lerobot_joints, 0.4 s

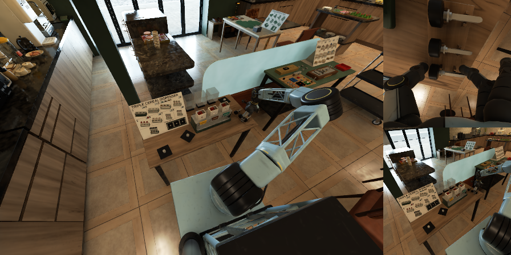R joints 74 72 49 82 117 -54 -119, 613 -545 37, 1 -2 -100, 38 -92 2, 73, tips 0 -58 176, 30 120 161, 0 39 177, -30 120 161. Torso joints 555. Base. Camera 11 181 938, 57 -18 -80, -30 -96 0
{"j1.pos": 73.6, "j2.pos": 72.1, "j3.pos": 49.3, "j4.pos": 82.3, "j5.pos": 117.0, "j6.pos": -54.3, "j7.pos": -118.8, "grip.pos": 48, "thumb_x.pos": 0.0, "thumb_y.pos": -57.5, "thumb_z.pos": 176.3, "index_x.pos": 30.3, "index_y.pos": 119.8, "index_z.pos": 161.0, "middle_x.pos": 0.0, "middle_y.pos": 39.2, "middle_z.pos": 177.4, "ring_x.pos": -30.3, "ring_y.pos": 119.7, "ring_z.pos": 161.1, "t1.pos": 555.0, "forward.pos": 0.0, "left.pos": 0.0, "turn_left.pos": 0.0}

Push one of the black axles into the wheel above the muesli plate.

{"j1.pos": 74.6, "j2.pos": 69.4, "j3.pos": 51.3, "j4.pos": 83.3, "j5.pos": 118.6, "j6.pos": -56.5, "j7.pos": -119.4, "grip.pos": 66, "thumb_x.pos": 0.0, "thumb_y.pos": -63.0, "thumb_z.pos": 176.3, "index_x.pos": 30.3, "index_y.pos": 125.1, "index_z.pos": 156.6, "middle_x.pos": 0.0, "middle_y.pos": 60.4, "middle_z.pos": 178.0, "ring_x.pos": -30.3, "ring_y.pos": 125.2, "ring_z.pos": 156.6, "t1.pos": 555.1, "forward.pos": 0.0, "left.pos": 0.0, "turn_left.pos": 0.0}
